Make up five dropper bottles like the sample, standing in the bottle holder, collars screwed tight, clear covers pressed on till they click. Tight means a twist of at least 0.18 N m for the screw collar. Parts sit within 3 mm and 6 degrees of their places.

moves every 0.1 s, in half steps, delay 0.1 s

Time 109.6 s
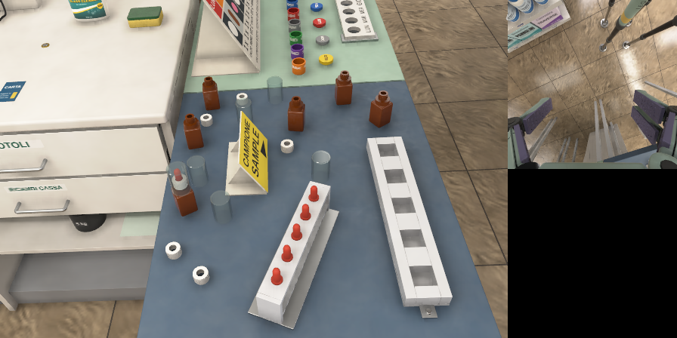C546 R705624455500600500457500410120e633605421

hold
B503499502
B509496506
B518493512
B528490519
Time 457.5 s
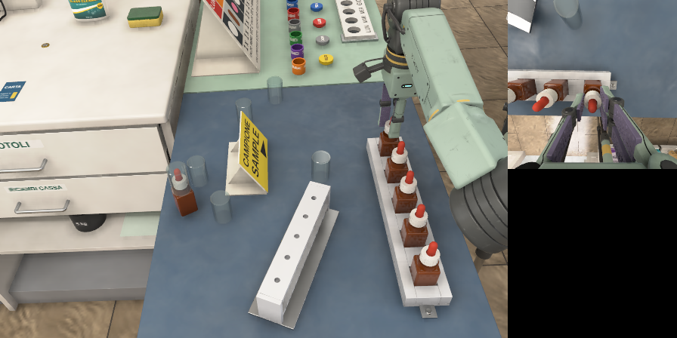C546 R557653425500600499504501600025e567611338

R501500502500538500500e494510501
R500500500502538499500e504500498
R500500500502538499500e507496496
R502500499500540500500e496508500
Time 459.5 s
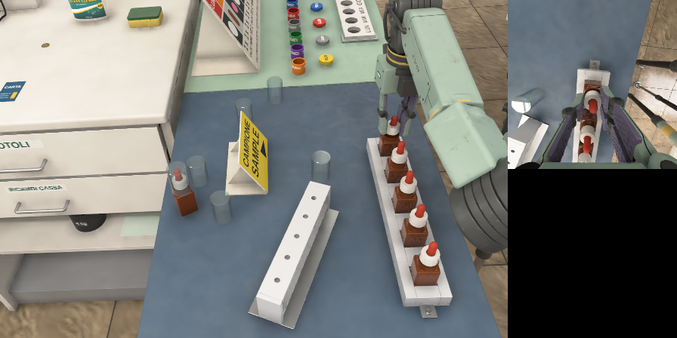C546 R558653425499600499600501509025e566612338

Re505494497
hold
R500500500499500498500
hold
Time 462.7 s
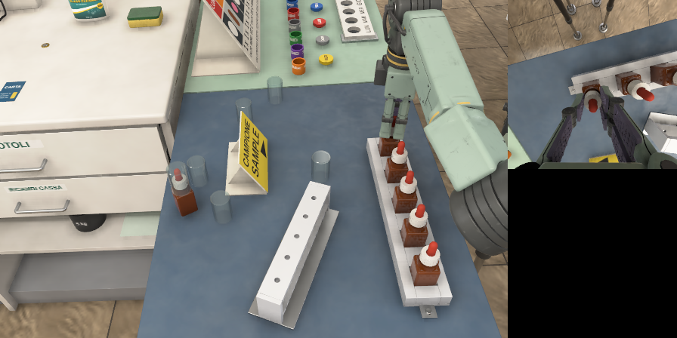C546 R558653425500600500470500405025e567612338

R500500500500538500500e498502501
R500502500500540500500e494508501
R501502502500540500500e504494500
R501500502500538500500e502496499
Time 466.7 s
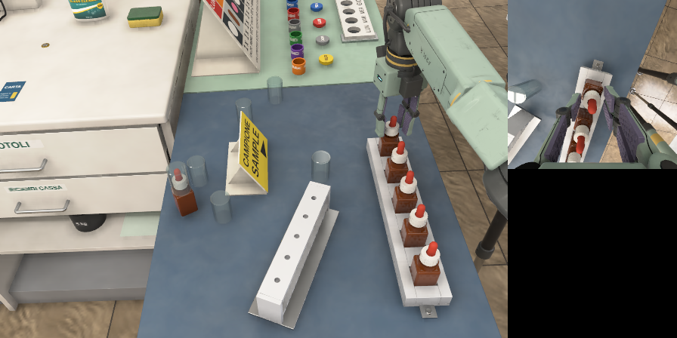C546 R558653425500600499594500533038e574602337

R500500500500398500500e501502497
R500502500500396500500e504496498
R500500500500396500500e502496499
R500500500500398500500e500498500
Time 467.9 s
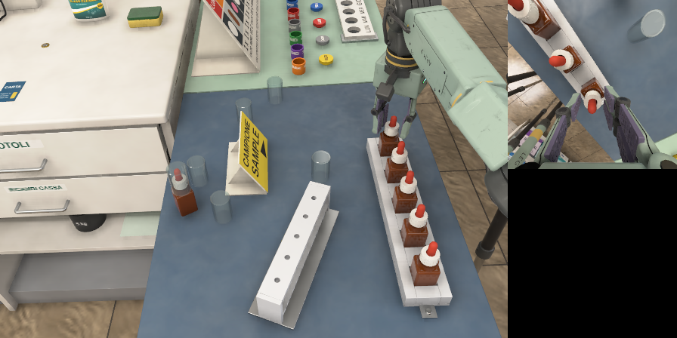C546 R558653425500600500415500553038e575602337

R500500500
R500500500500498500500
hold
R500500500
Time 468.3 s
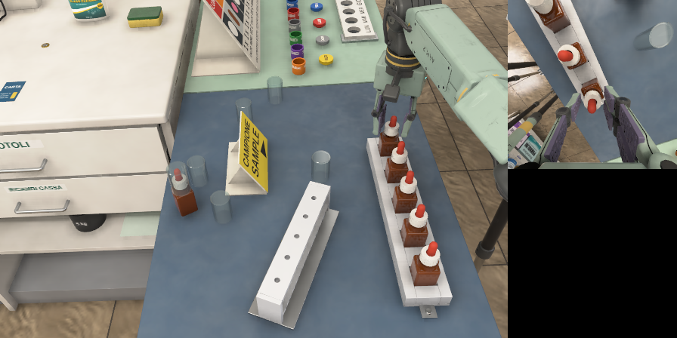C546 R558653425500600500411500545038e576599337

R500500500500502500481
hold
R500500500500500500500
hold
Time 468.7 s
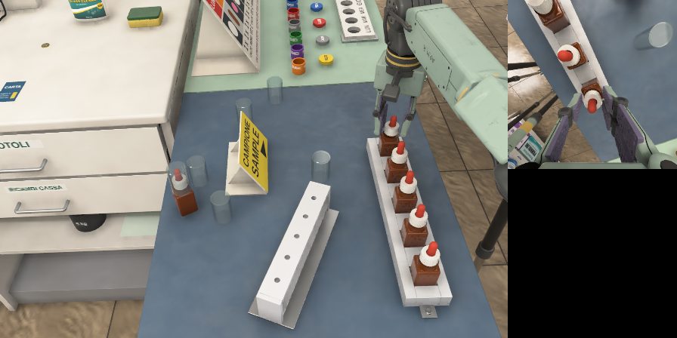C546 R558653425500600500411500546030e576599337

hold
hold
hold
R500500500500500500492
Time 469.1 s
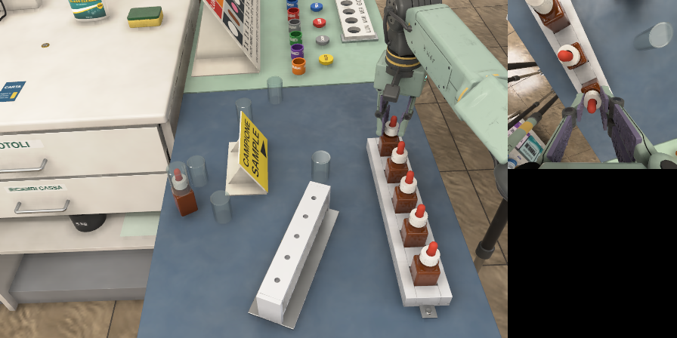C546 R558653425500600500411500545025e576599337

hold
hold
hold
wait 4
R500500500500516500500
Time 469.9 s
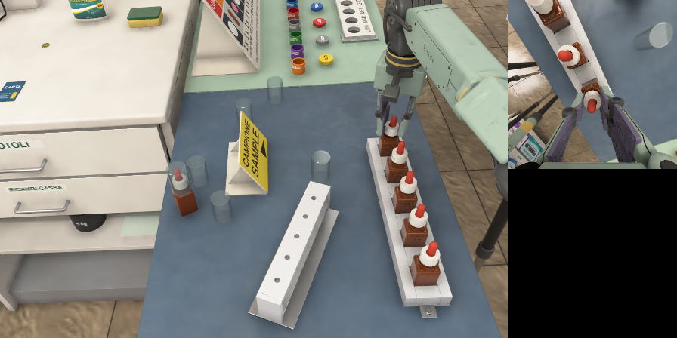C546 R558653425500600500411500545025e576599337

R502502499500532500500
R502502499500538500500
R500502500500538500500
R500502500499540498500
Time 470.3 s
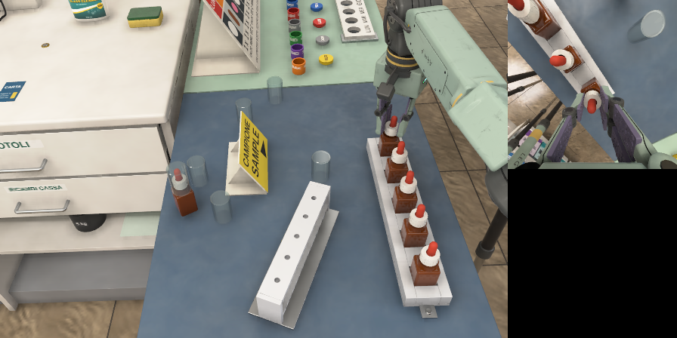C546 R558653425500600500421500561025e574603337

R500502500500538500500e475530503
R502502499500538500500e477532503
R503502501500538500500
R502502499500538500500
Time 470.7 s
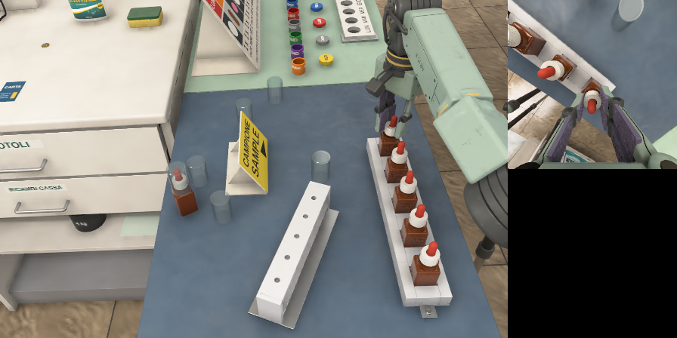C546 R558653425500600500442500581025e569608337

R500502500499540498500
R501502502499538498500e498500501
R501500502500538500500e506490499
R502500499500538500500
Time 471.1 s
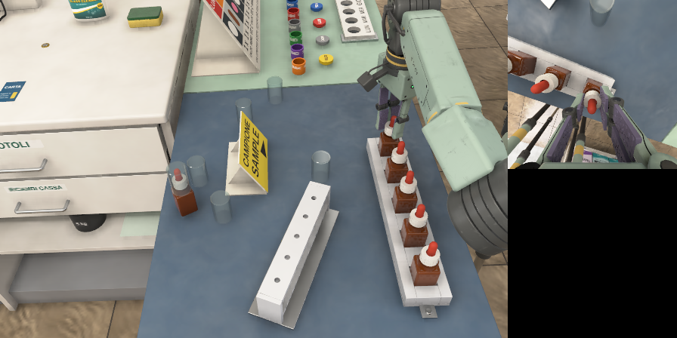C546 R558653425500600500465500594025e567612338

R502500499502538499500e499504498
R500500500501538497500e506492499
R501500502499538498500
R501500502500538500500e495506503
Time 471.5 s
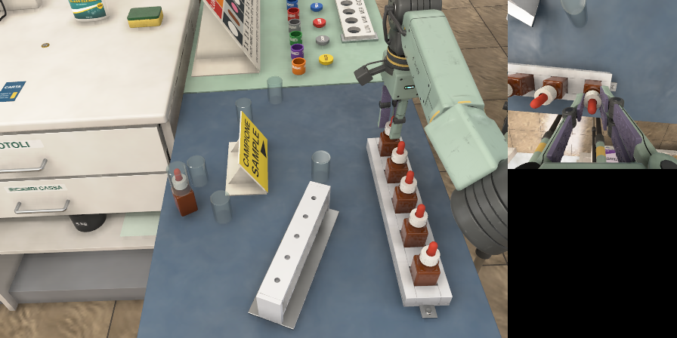C546 R558653425500600500496500600025e567611337

R500500500500538500500e506494499
R500500500500538500500e504498498
R500502500500538500500e496510500
R500502500500538500500e504498498
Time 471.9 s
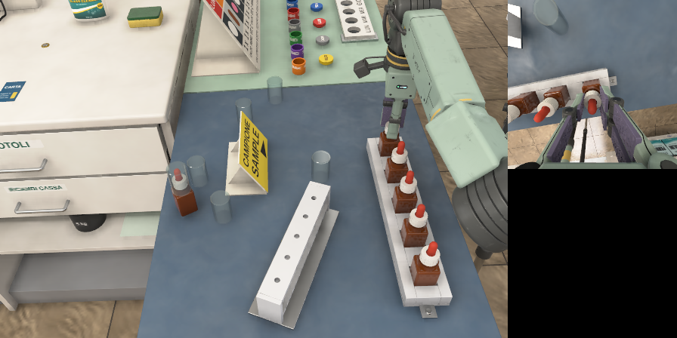C546 R558653425500600499525501597025e567611338

R502500499502538499500e505494497
R502500499500538500500e496508500
R500502500499538498500e498502501
R501502502499538498500e504492500
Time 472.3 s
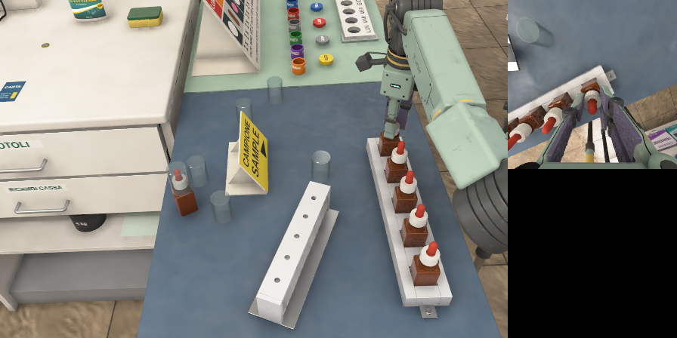C546 R558653425499600500548500588025e567612337

R501500502500536500500e497502499
R502500499502538499500e487518502
R500500500501538497500e496508500
R501500502499538498500e506492499
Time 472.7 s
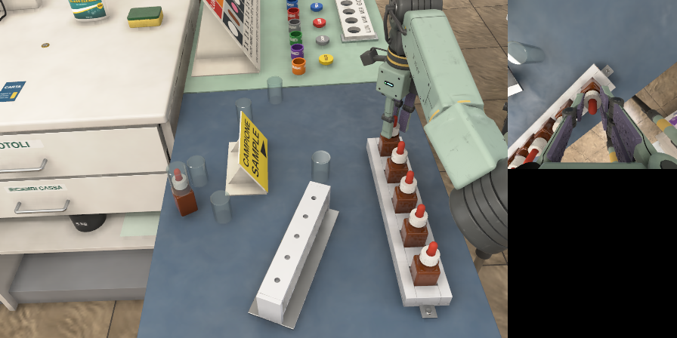C546 R558653425499600500574501567025e566612338

R503500501500538500500e500502500
R502500499500538500500e496508500
R500502500501538497500e505494497
R500502500499538498500e504496498
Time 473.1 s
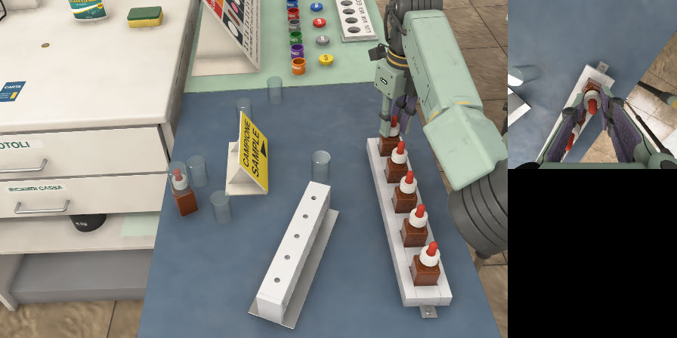C546 R558654425499600499590501544025e566612338

R502502499500538500500e494510501
R502502499500538500500e502500499
R500502500499538498500e504492500
R500500500499538498500e494508501
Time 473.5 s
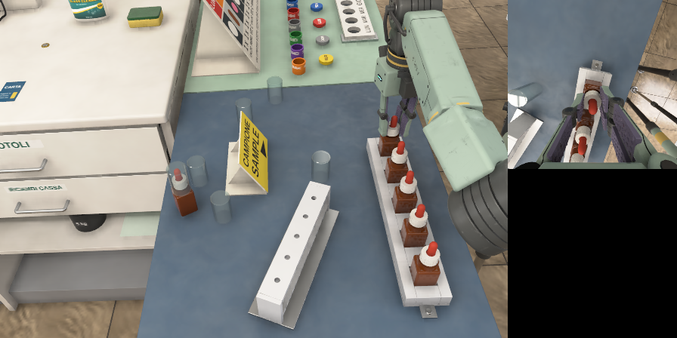C546 R558654425499600500599501516025e567612338

R500500500499538498500e497504499
R500502500500538500500e505492497
R500502500500536500500e499502498
R500502500500538500500e496506500
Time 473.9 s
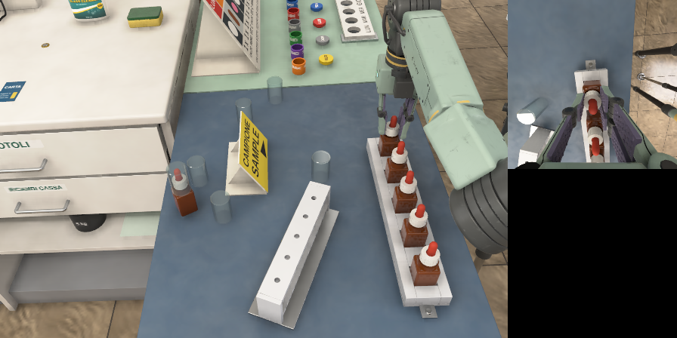C546 R558654425499600500599501487025e567611338

R500502500499538498500e506494499
R503502501499538498500e504496498
R503502501500538500500e491514500
R500504500502538499500e491514500
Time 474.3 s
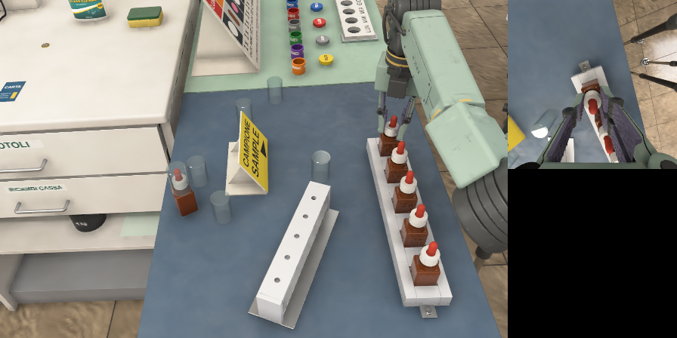C546 R558654425499600499591501460025e567611338

R500504500501538497500e504496498
R500502500500538500500e502498499
R502502499500538500500e494510501
R502502499499538498500e502498499
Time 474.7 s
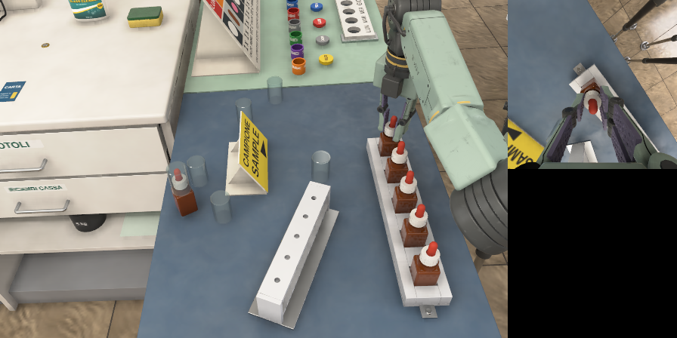C546 R558654425499600500576501435025e566612338

R501502502499538498500e504494500
R500500500500536500500e496508502
R500500500500538500500e498502501
R500500500499538498500e506490499
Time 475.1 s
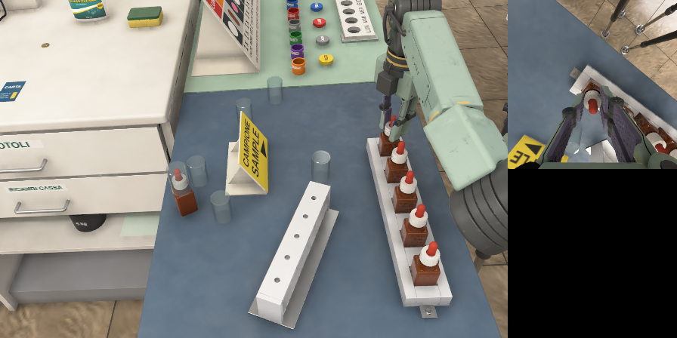C546 R558654425499600500554501416025e566613338

R501500502499536498500e498500501
R502500499500538500500e496508500
R502500499502540499500e505494497
R502500499499538498500e503498496
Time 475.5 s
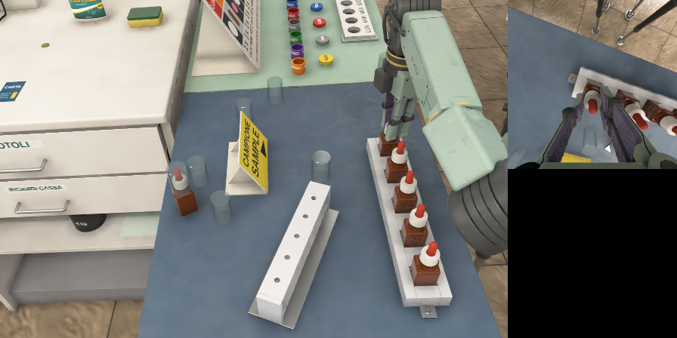C546 R558654425499600500528500404025e566613338

R502500499499536498500e494510501
R500500500500538500500e504498498
R501500502500538500500e506490499
R503500501499538498500e494506501
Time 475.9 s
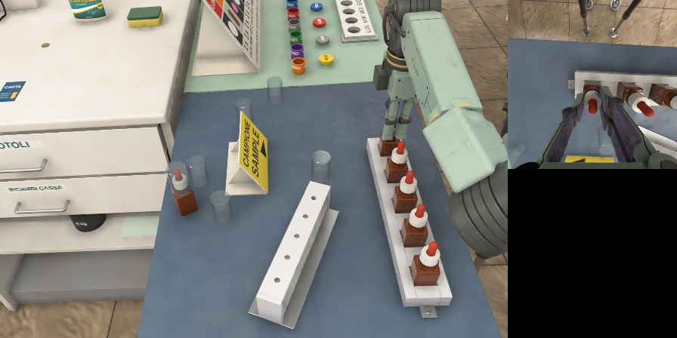C546 R557654425499600501499501400025e567612337

R502502499499536498500e496504500
R502502499499538498500e505494497
R502502499499540498500e500502500
R502502499499540498500e486518503
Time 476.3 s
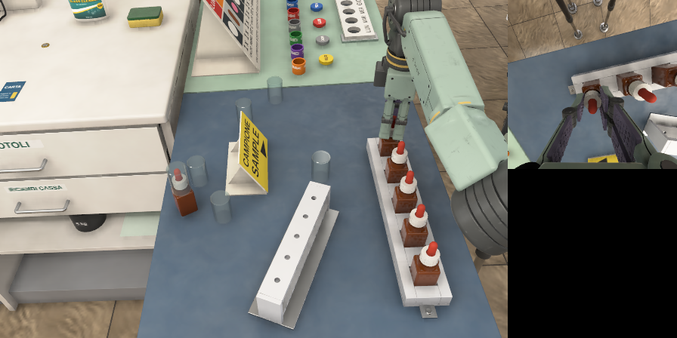C546 R558654425499600501472500404025e567611337

R502502499499538498500e490510503
R500502500500526500500e498500501
R500502500500512500500
hold
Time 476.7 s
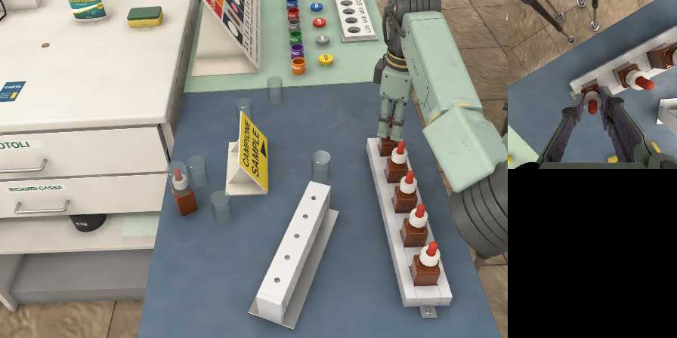C546 R558654425500600500451500413025e566613337

hold
R501502502500502500527
hold
hold
